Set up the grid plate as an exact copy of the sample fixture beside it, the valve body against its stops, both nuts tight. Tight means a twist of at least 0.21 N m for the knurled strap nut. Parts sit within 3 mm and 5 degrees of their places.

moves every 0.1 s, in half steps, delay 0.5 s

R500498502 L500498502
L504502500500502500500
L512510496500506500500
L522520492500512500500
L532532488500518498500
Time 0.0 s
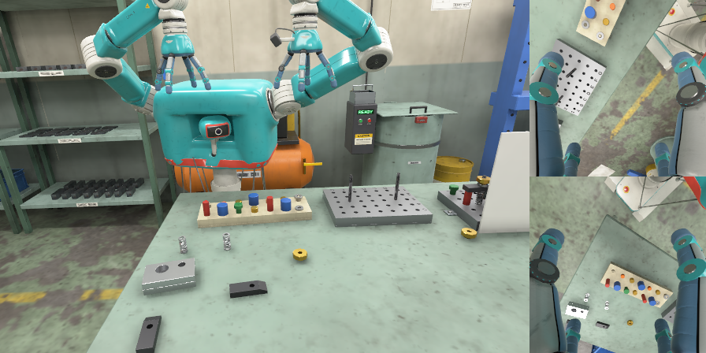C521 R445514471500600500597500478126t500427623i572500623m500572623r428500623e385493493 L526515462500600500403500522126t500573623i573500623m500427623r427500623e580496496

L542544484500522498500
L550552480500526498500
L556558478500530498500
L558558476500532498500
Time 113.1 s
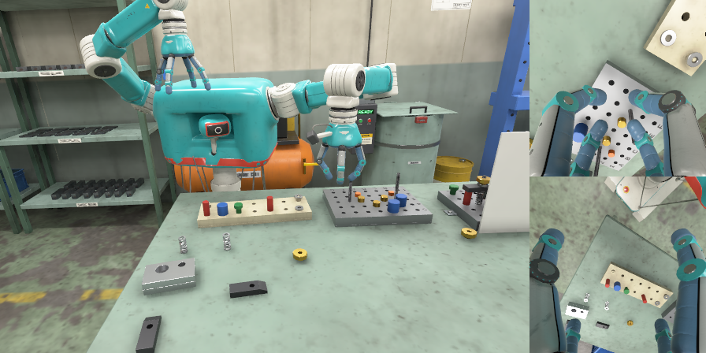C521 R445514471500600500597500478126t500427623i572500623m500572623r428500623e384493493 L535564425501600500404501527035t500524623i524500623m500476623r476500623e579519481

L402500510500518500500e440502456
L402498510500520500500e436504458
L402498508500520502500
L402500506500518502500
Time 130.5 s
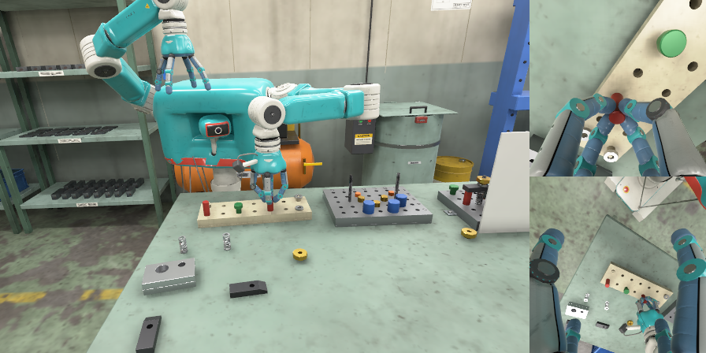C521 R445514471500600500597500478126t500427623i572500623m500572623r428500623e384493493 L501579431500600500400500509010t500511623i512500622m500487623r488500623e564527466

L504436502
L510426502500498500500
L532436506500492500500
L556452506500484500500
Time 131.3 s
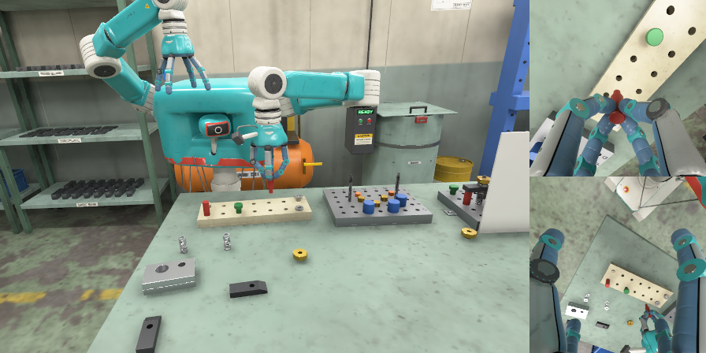C521 R445514471500600500597500478126t500427623i572500623m500572623r428500623e384493493 L503560431500600500400500508010t500511623i512500622m500487623r488500623e565518468

L598492508500474498500
L600490508500472498500
L602492508500472500500
L602492510500472500500
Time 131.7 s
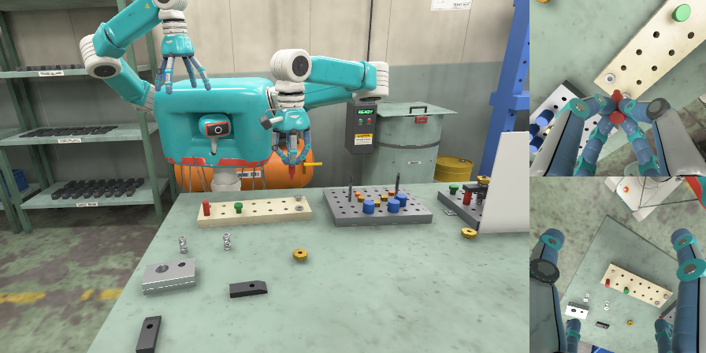C521 R445514471500600500597500478126t500427623i572500623m500572623r428500623e384493493 L520556432500600500401500490010t500511623i512500622m500487623r488500623e577516479

L602492510500472500500
L598492510500472498500
L594492510500472498500
L594492510500472500500
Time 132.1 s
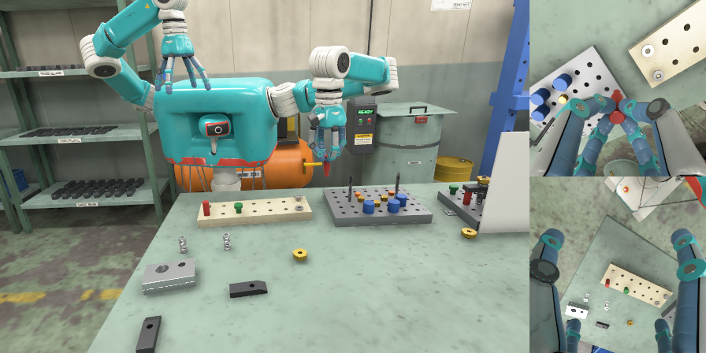C521 R445514471500600500597500478126t500427623i572500623m500572623r428500623e384493493 L541555434500600500405500470010t500511623i512500622m500487623r488500623e585513492

L594492510500472500500
L590494508498474500500
L576500506498478498500
L560506504500482498500
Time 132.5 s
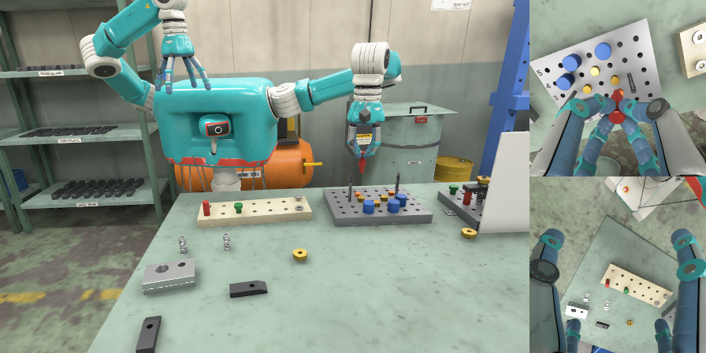C521 R445514471500600500597500478126t500427623i572500623m500572623r428500623e384493493 L563554436500600500413501450010t500511623i512500622m500488623r489500623e590511503

L538520504500488500500
L518534504500496500500
L506542502
L502546500
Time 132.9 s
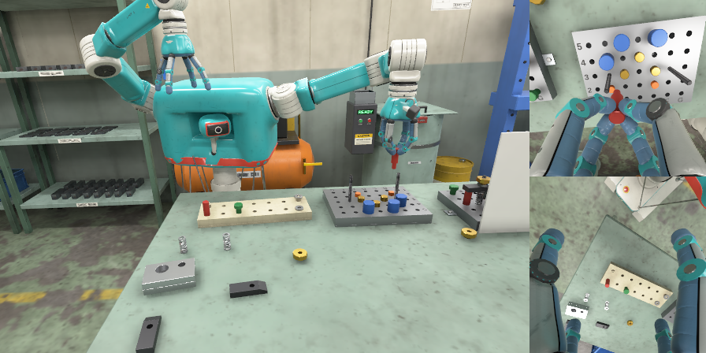C521 R445514471500600500597500478126t500427623i572500623m500572623r428500623e384493493 L583554437500600500425500434010t500511623i512500622m500488623r489500623e591509509

L500548500
L500548502
L500538502
L500526502
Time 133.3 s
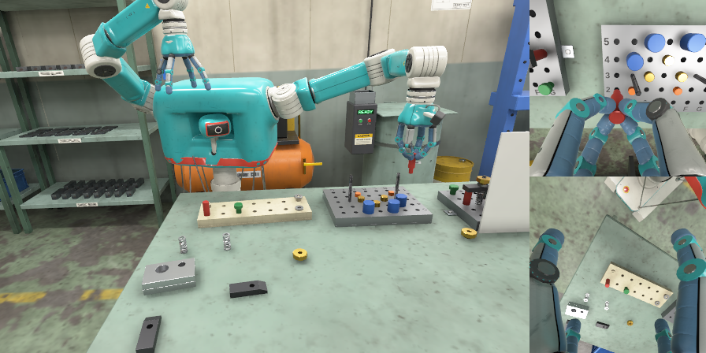C521 R445514471500600500597500478126t500427623i572500623m500572623r428500623e384493493 L590560438500600500430500429010t500511623i512500622m500488623r489500623e592510510

L500510502
L500500502
hold
hold
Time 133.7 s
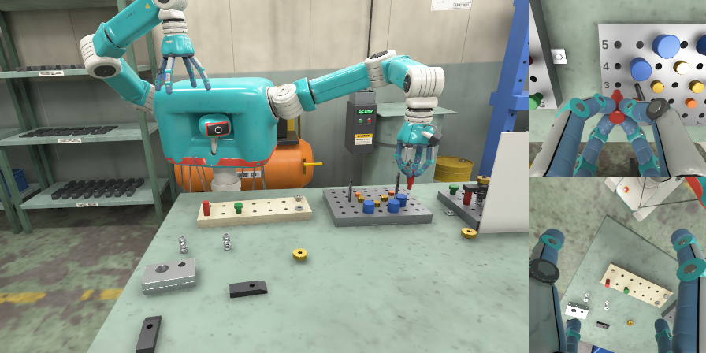C521 R445514471500600500597500478126t500427623i572500623m500572623r428500623e384493493 L590572438500600500430500429010t500511623i512500622m500488623r489500623e592511510

L500500504t500485491i480501488r521501486
L500504504
L500504504
L500502502
L500500502
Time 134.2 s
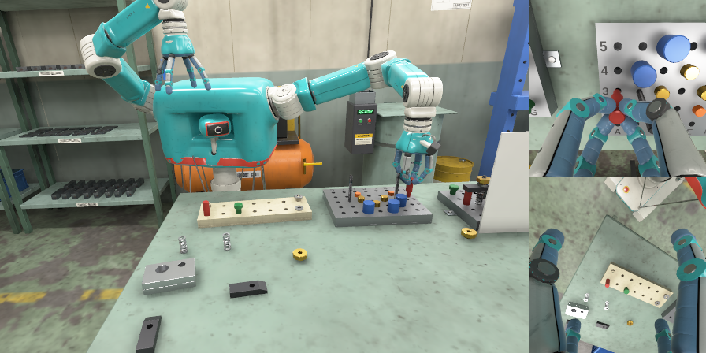C521 R445514471500600500597500478126t500427623i572500623m500572623r428500623e384493493 L590574438500600500430500429010t500511623i512500622m500488623r489500623e592511510

hold
hold
hold
L500496500
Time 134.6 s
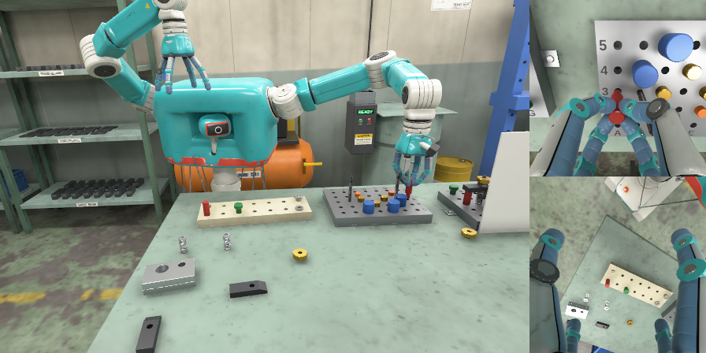C521 R445514471500600500597500478126t500427623i572500623m500572623r428500623e384493493 L590575438500600500430500429010t500511623i512500622m500488623r489500622e592511510

L498498500
L498500500
L500502502
L500500502
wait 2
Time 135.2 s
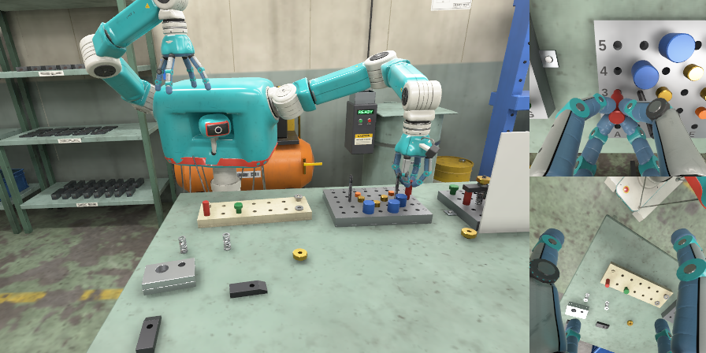C521 R445514471500600500597500478126t500427623i572500623m500572623r428500623e384493493 L590576438500600500430500429010t500511623i512500622m500488623r489500622e592511510

L500500502
L500506502
L500508504
L500508502
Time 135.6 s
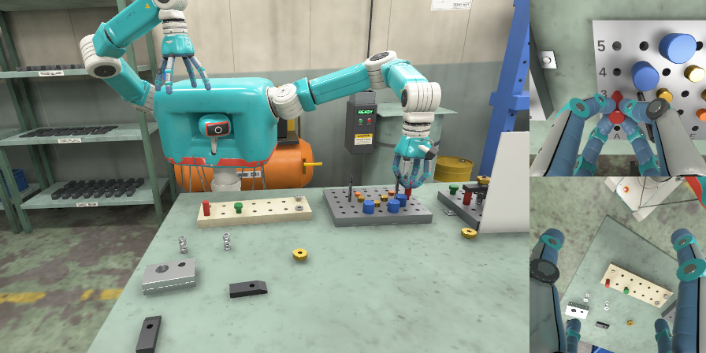C521 R445514471500600500597500478126t500427623i572500623m500572623r428500623e384493493 L590577438500600500430500429010t500511623i512500622m500488623r489500622e592511510

L500506502
L500504502
L500502502
hold
hold
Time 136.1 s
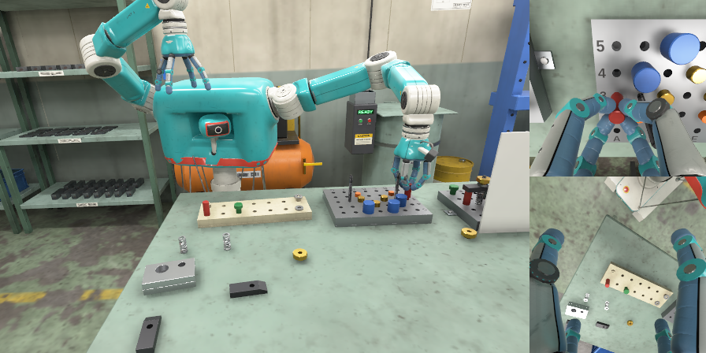C521 R445514471500600500597500478126t500427623i572500623m500572623r428500623e384493493 L590579438500600500430500429010t500511623i512500622m500488623r489500622e592511510

Lt500492496i489501495m500512494r511501494
Lt500500501i499500500m500501500r501500500
Lt500502500i501500500m500499500r499500500
Lt500503500i503500500m500497500r497500500
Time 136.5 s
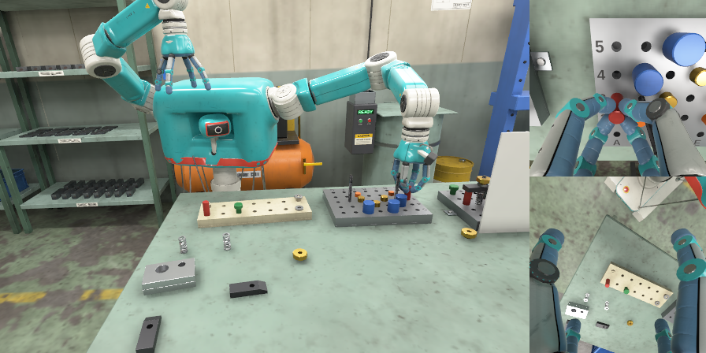C521 R445514471500600500597500478126t500427623i572500623m500572623r428500623e384493493 L590580438500600500430500429010t500511623i512500622m500488623r489500622e592512510

Lt500503499i503500499m500496499r496500499
Lt500503500i503500500
Lt500502500i502500500m500498500
Lt500502500
Lt500502500i501500500m500499501r498500501
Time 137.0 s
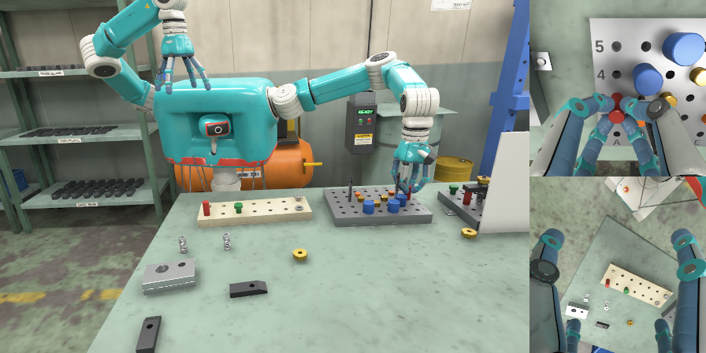C521 R445514471500600500597500478126t500427623i572500623m500572623r428500623e384493493 L590580438500600500430500429014t500513623i514500623m500486623r487500623e592512510

hold
Li501500500
hold
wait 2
L500484502
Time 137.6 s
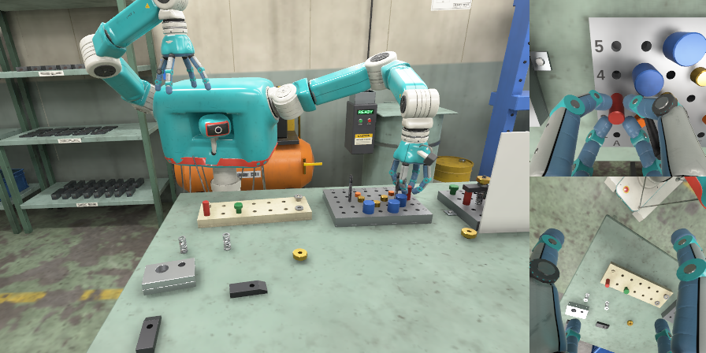C521 R445514471500600500597500478126t500427623i572500623m500572623r428500623e384493493 L590580438500600500430500429022t500518623i518500623m500482623r482500623e592512509

L500470502
L500452502
L500440502
L490434502500502500500
L472436500500504500500
L442460498500508500500
L416484494500514500500
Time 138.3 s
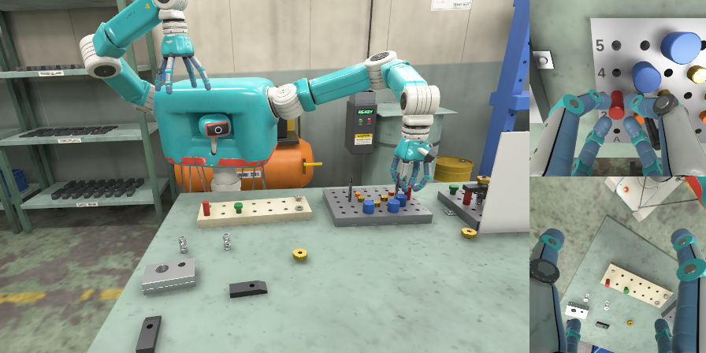C521 R445514471500600500597500478126t500427623i572500623m500572623r428500623e384493493 L590576438500600500430500429022t500518623i518500623m500482623r482500623e592511510

L406496494500516500500
L402496496500514500500
L400498494500514502500
L398500492500516502500e484510452
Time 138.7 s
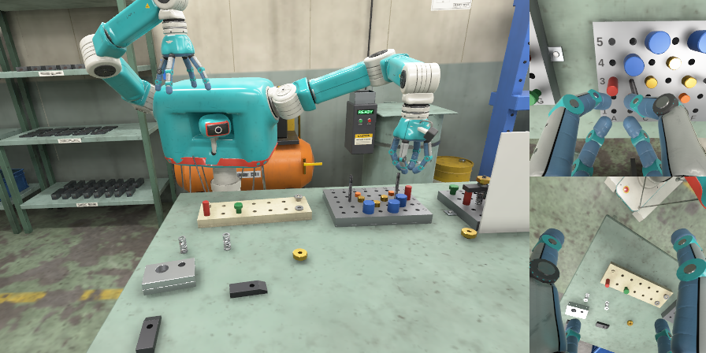C521 R445514471500600500597500478126t500427623i572500623m500572623r428500623e384493493 L583563438500600500427500431022t500518623i518500623m500482623r482500623e592509510

L400498492500516500500
L400496492500516500500
L402500494500516500500
L406500494500516500500
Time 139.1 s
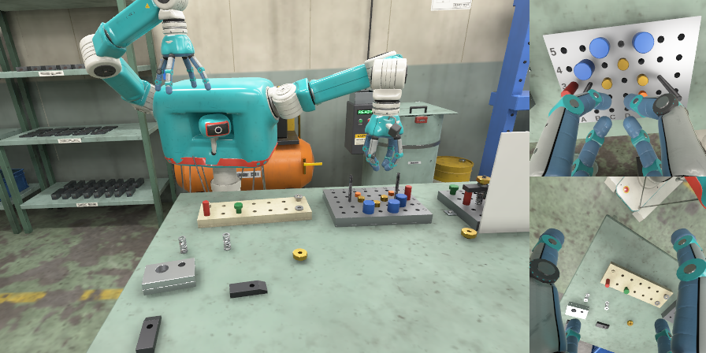C521 R445514471500600500597500478126t500427623i572500623m500572623r428500623e384493493 L562563437500600500420500440022t500518623i518500623m500482623r482500623e590512504

L404496494500514502500
L404494494500514502500e456508440
L404496494500516500500e450506440
L404498496500516500500e444508440
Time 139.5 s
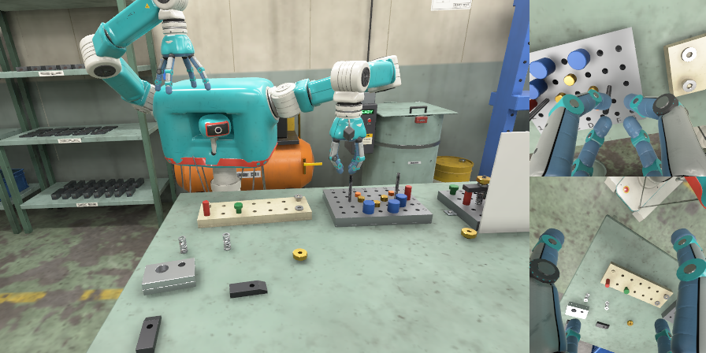C521 R445514471500600500597500478126t500427623i572500623m500572623r428500623e384493493 L543563435501600500414500449022t500518623i518500623m500482623r482500623e585515491

L406498494500516500500
L408496494500516500500
L406496494500514500500
L404496492500514502500
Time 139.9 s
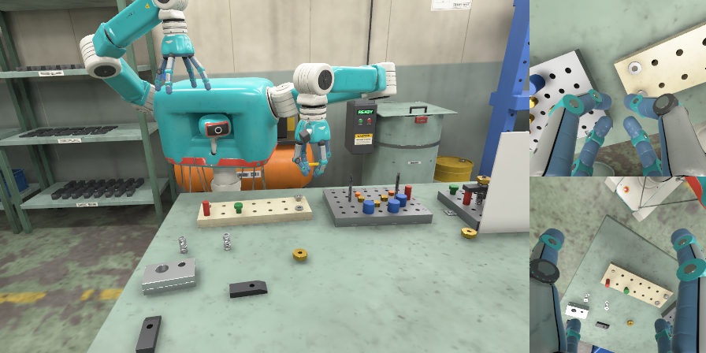C521 R445514471500600500597500478126t500427623i572500623m500572623r428500623e384493493 L522563433500600500409500459022t500518623i518500623m500482623r482500623e576517478

L404498494500516502500
L404496496500516500500
L404496496498516500500
L404496494498516500500
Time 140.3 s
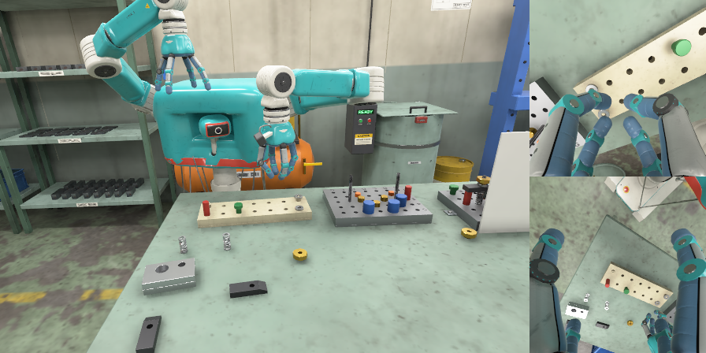C521 R445514471500600500597500478126t500427623i572500623m500572623r428500623e385493493 L499564431501600500404501472022t500518623i518500623m500482623r482500623e561519465

L416504496500514500500
L430512498500512502500
L454528498
L476542500
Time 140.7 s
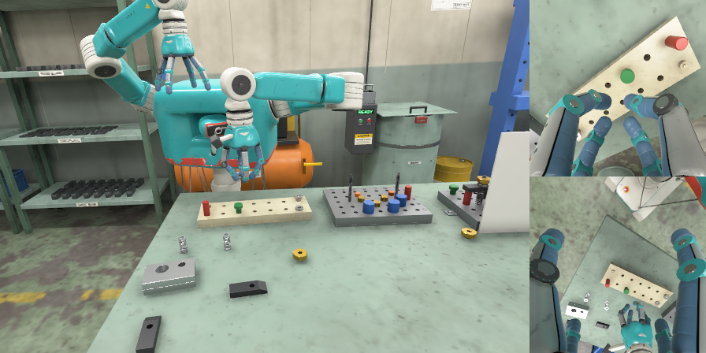C521 R445514471500600500597500478126t500427623i572500623m500572623r428500623e385493493 L480564429501600501402501482022t500518623i518500623m500482623r482500623e544521457

L492542500
L500534500
L502526502
L500522502
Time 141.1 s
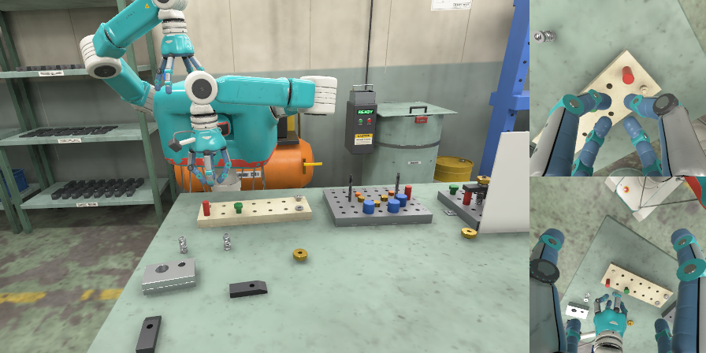C521 R445514471500600500597500478126t500427623i572500623m500572623r428500623e385493493 L463566428500600500400500492022t500518623i518500623m500482623r482500623e530523453

L500520502
L500516502
L500508502
hold
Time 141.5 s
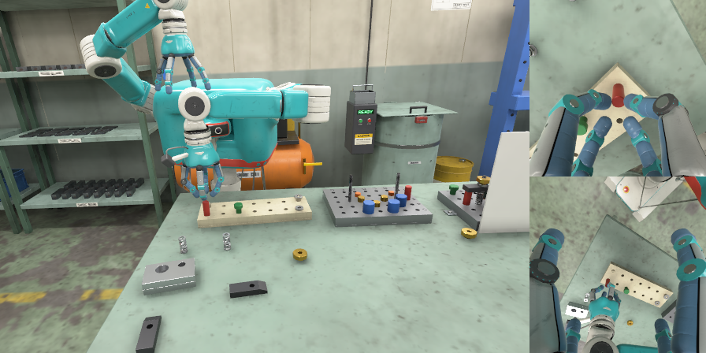C521 R445514471500600500597500478126t500427623i572500623m500572623r428500623e385493493 L461576428500600500400500491022t500518623i518500623m500482623r482500623e529527453

L500498502
hold
hold
hold
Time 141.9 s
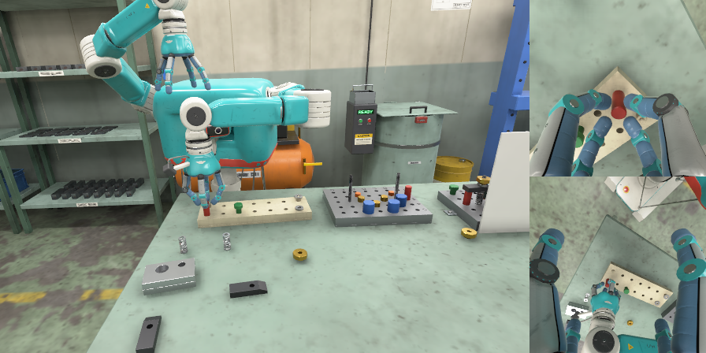C521 R445514471500600500597500478126t500427623i572500623m500572623r428500623e385493493 L461579428500600500400500491022t500518623i518500623m500482623r482500623e529529452

hold
L502498502
hold
L500498502
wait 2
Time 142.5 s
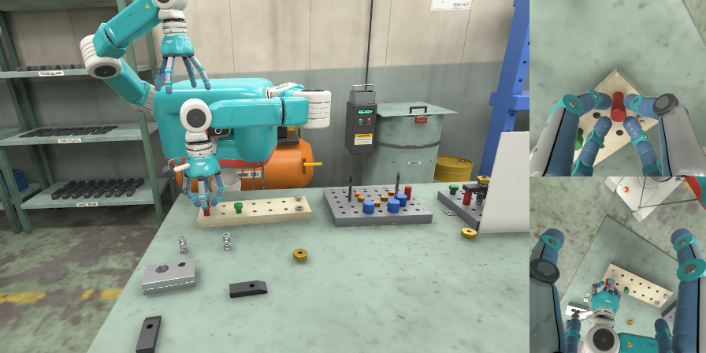C521 R445514471500600500597500478126t500427623i572500623m500572623r428500623e385493493 L461580428500600500400500491022t500518623i518500623m500482623r482500623e529529452

Lt500495500i496500500m500506499r504500500
hold
Lt500495500i496500500m500505500r505500500
Lt500495500i496500500m500504500r505500500
Lt500501500i496500500m500499500r505500500
Lt500501500i495500500r500500499
Lt500493496i492500496m500509495r508500495
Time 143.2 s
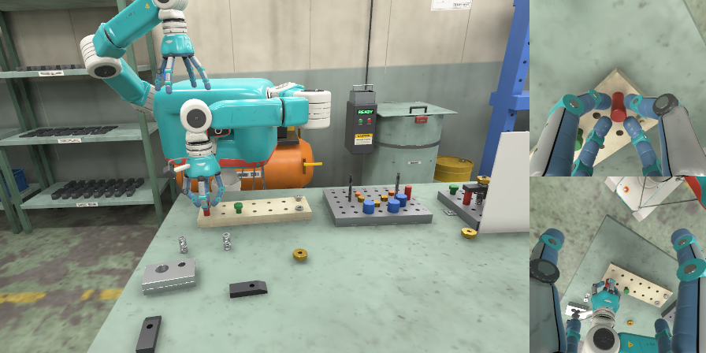C521 R445514471500600500597500478126t500427623i572500623m500572623r428500623e385493493 L461580428500600500400500491015t500515623i516500623m500485623r484500623e529529452

Lt500486493i484500490m500518490r517500490
Lt500485492i482500488m500521489r521500488
Lt500489494i486500491m500516492r517500491
hold
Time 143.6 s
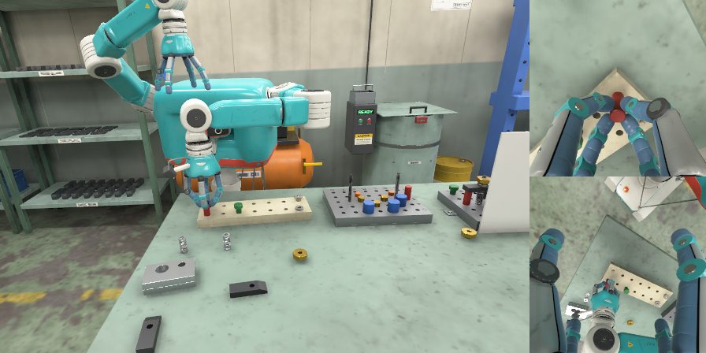C521 R445514471500600500597500478126t500427623i572500623m500572623r428500623e385493493 L461580428500600500400500491014t500514624i514500624m500486624r487500624e529529452

hold
L500486502i486500492m500516491
L500476502
L500472500
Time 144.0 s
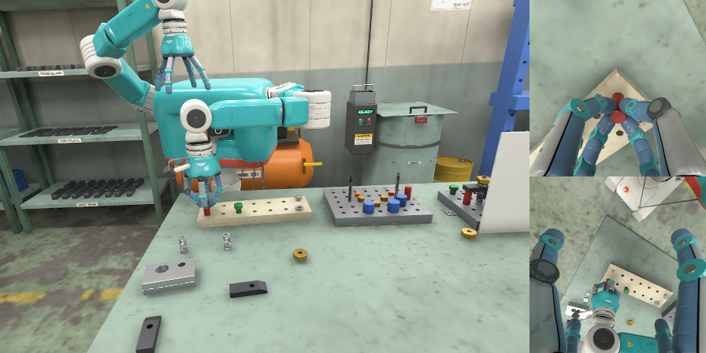C521 R445514471500600500597500478126t500427623i572500623m500572623r428500623e385493493 L461580428500600500400500491010t500512623i511500622m500488623r487500623e529529452

L500470500
L500462502
L500450502t500488494m500517490r518500490
L504438502t500487492i484500490m500519488r520500488
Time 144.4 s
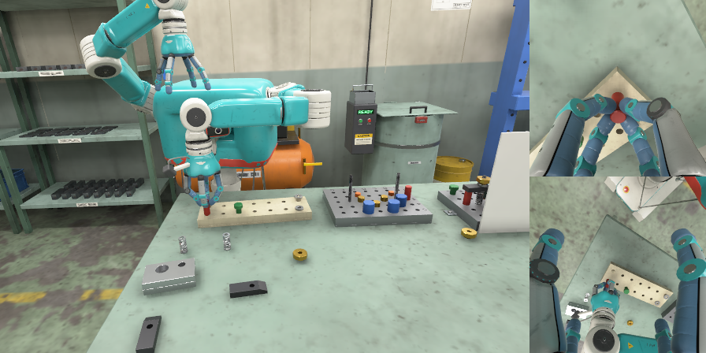C521 R445514471500600500597500478126t500427623i572500623m500572623r428500623e385493493 L461578428500600500400500491010t500512623i511500622m500488623r487500623e529528453

L512430504t500485492i482500489m500521487r522500487
L528436506500494498500t500484491i481500488m500522486r523500486
L548448508500488500500e540468512
L570466510500484500500
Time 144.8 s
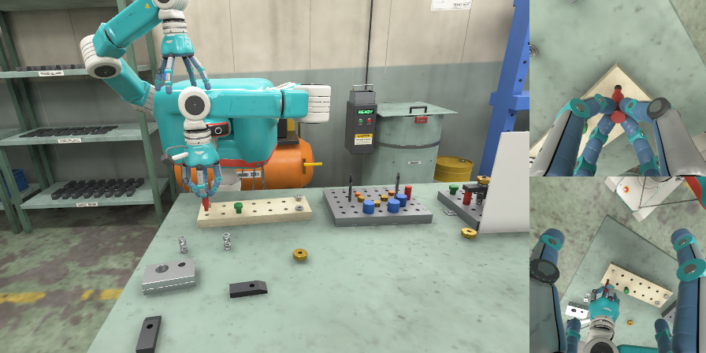C521 R445514471500600500597500478126t500427623i572500623m500572623r428500623e385493493 L461570428500600500400500491010t500512623i512500622m500488623r487500623e529524453

L584480510500480500500
L592488512500476500500
L594490514500476500500
L596492514500478500500
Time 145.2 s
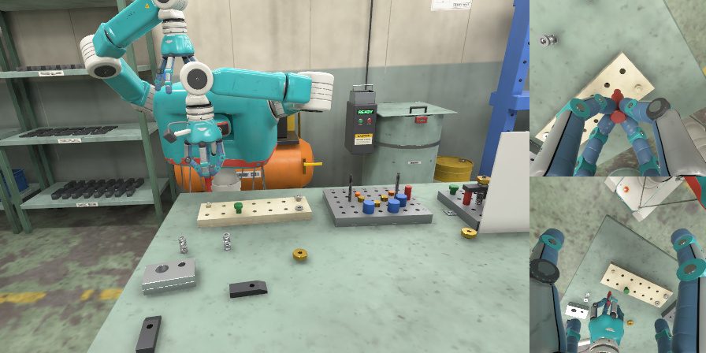C521 R445514471500600500597500478126t500427623i572500623m500572623r428500623e385493493 L469557429500600500401500486010t500511623i511500622m500488622r488500623e533517455

L598494512500478498500
L598494512500476498500
L594492514500476500500
L594492512500478500500
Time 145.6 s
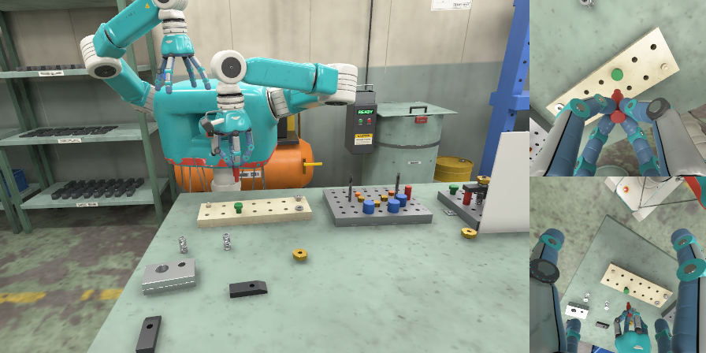C521 R445514471500600500597500478126t500427623i572500623m500572623r428500623e385493493 L489555431500600500405500469010t500511623i511500622m500488622r488500623e551516461

L594494508500478500500
L594492508502478500500
L594490512502478500500
L594490514500476500500
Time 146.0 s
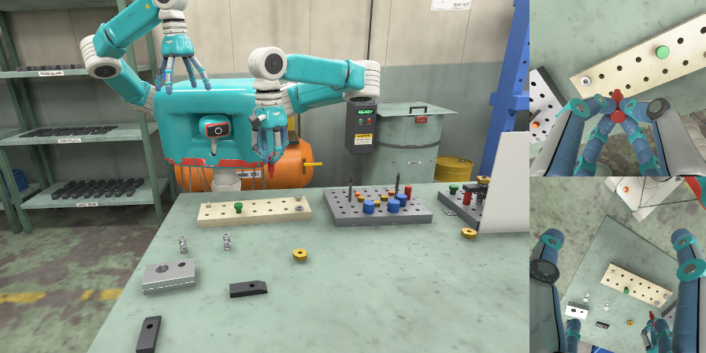C521 R445514471500600500597500478126t500427623i572500623m500572623r428500623e385493493 L510554434500600500412500453010t500511623i511500622m500488622r488500623e568515471

L588492512500478500500
L572498508500482498500i482500489m500523486
L552510506500486498500
L530526506
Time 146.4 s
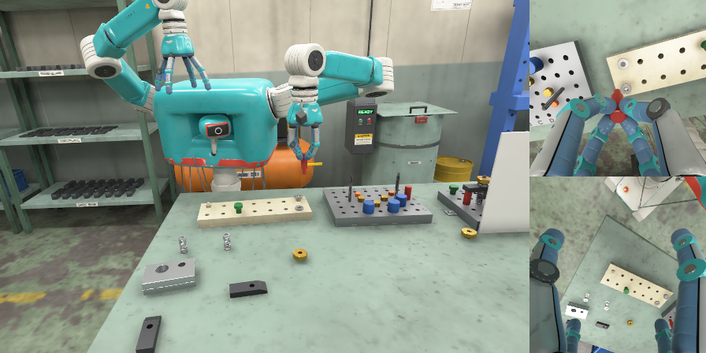C521 R445514471500600500597500478126t500427623i572500623m500572623r428500623e385493493 L528553435500600500420500440010t500511623i511500622m500488622r488500623e580514484

L512536504500498500500
L504544504
L502546504
L500546504
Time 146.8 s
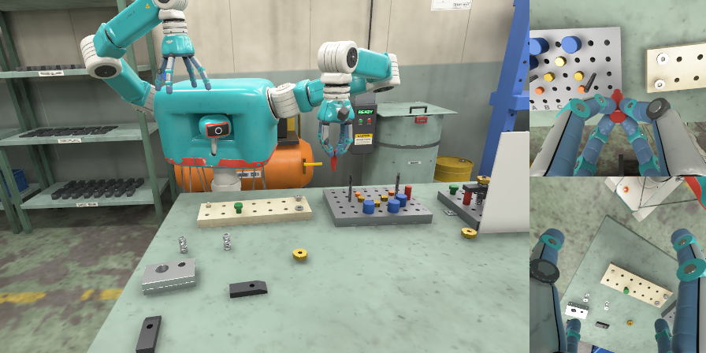C521 R445514471500600500597500478126t500427623i572500623m500572623r428500623e385493493 L544554437500600500429500429010t500512623i512500622m500488622r488500623e586513494

L500544504e502500502
L500536502
L502524500
L502512502
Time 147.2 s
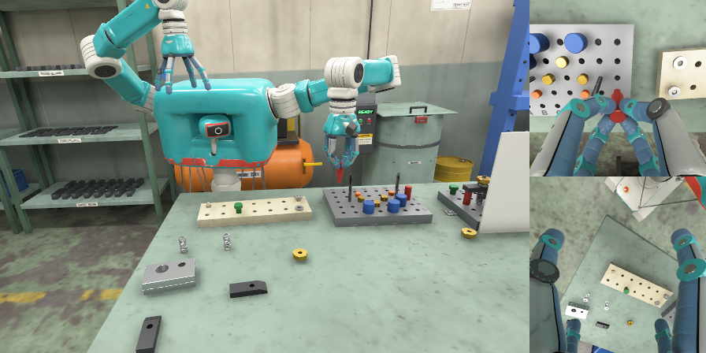C521 R445514471500600500597500478126t500427623i572500623m500572623r428500623e385493493 L545564438500600500430501429010t500512623i512500622m500488622r488500623e588514496

hold
hold
Lt500484490i483499490m501523485
L500496500
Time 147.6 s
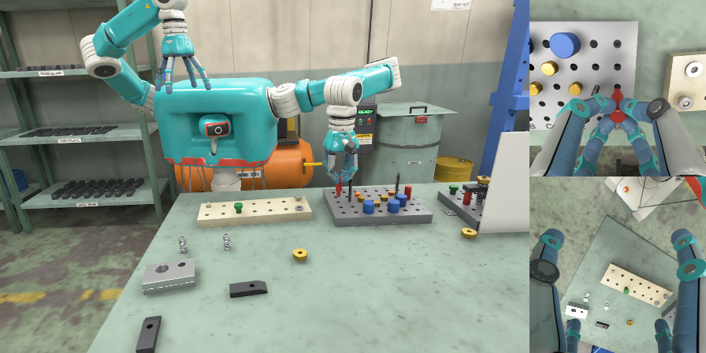C521 R445514471500600500597500478126t500427623i572500623m500572623r428500623e384493493 L545573438500600501430501429010t500512623i512500622m500488622r488500623e588515496

L500500500
L498504502
L498506502
L500504502
L500500500
hold
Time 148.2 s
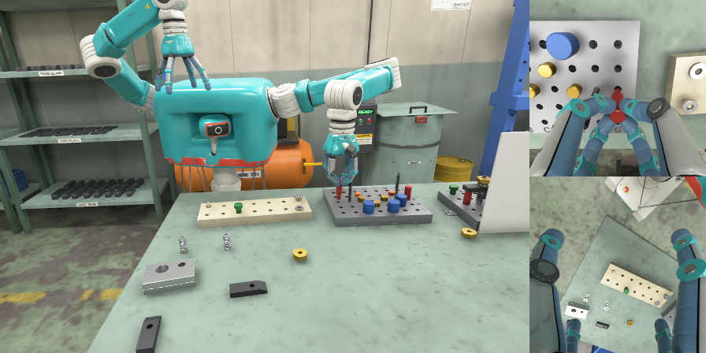C521 R445514471500600500597500478126t500427623i572500623m500572623r428500623e384493493 L545574438500600500430500429010t500512623i512500622m500488622r488500623e588515496

L500496502
L500496502
hold
L500498502m501523484
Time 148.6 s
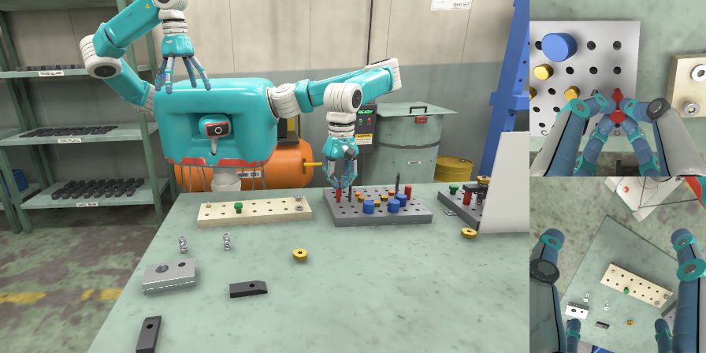C521 R445514471500600500597500478126t500427623i572500623m500572623r428500623e384493493 L545575438500600500430501429010t500512623i512500622m500488622r488500623e588515496

L500500504m501523484r522499485
L500500504m501523484r522499485
L500500502i483499491m501523485
Li483499491m501523485r522499486
Li483499491m501523485r522499486
Li483499490m502523485r522499486
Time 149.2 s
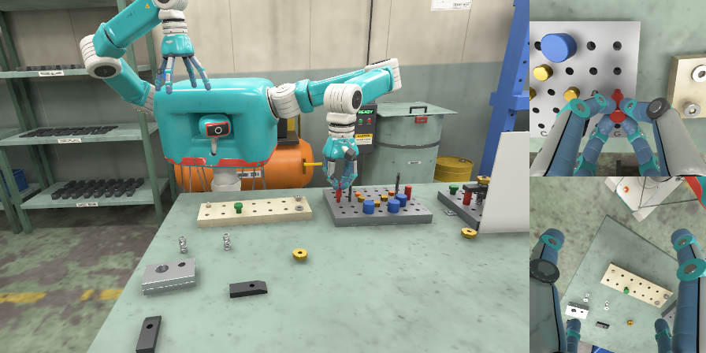C521 R445514471500600500597500478126t500427623i572500623m500572623r428500623e384493493 L545576438500600500430501429009t500512623i512500622m500488622r488500623e588515496

Li483499490m502523485r522499486
Li483499490m502523485r522499486
L500502502i483499490m502523485r522499486
L500510502i483499490m502523485r522499486
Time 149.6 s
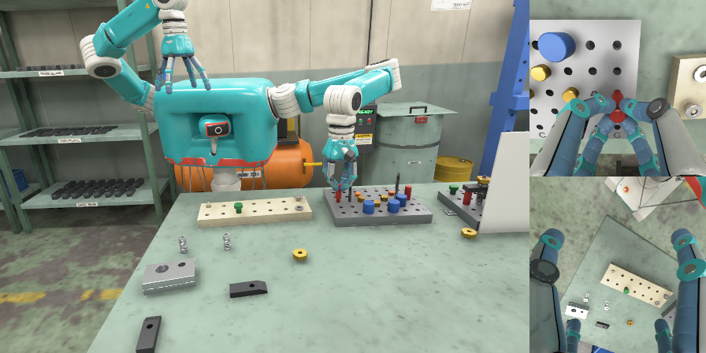C521 R445514471500600500597500478126t500427623i572500623m500572623r428500623e384493493 L545576438500600500430501429009t500512623i512500623m500488622r488500622e588515496

L500512502i483499490m502523485r522499486
L500510502i483499490m502523484r522499486
L500506500i483499490m502523484r522499486
Lm502523485r522499486
L500498502i483499491m502523485r522499486
Li483499491m502523485r522499486
